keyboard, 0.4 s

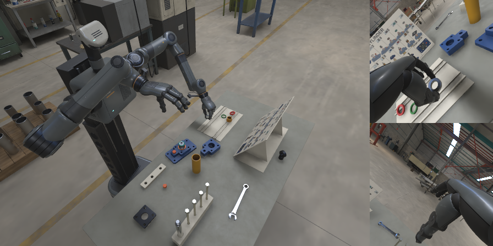R -69 507 601, 46 86 -22, 78 -50 -37, 96, tips 17 -13 122, 29 106 123, 6 107 125, -18 107 121. L 106 968 1039, 3 100 -2, -62 4 78, 19, tips 16 -23 123, 26 -71 125, 6 -45 63, -13 -42 57. Base. Camera 1839, -4 70 71, 100 6 0

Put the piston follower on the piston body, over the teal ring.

L> a61 r9 s74 e10 x15
